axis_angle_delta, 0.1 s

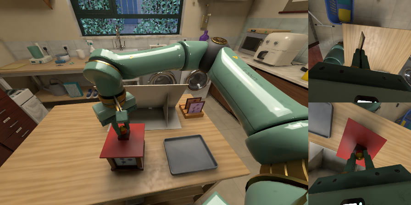R 440 -73 197, -1 0 -100, -18 98 0, 25. L 596 382 268, 1 0 -100, 86 -50 0, 3. Base. Head -31 38. Camera 176 -44 501, 67 -40 -62, -51 -86 0

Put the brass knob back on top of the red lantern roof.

right position: 0.0 -0.1 -0.6; gripper: 1.5
left position: 0.0 0.0 0.0; gripper: 0.0
base: 0.0 0.0 0.0
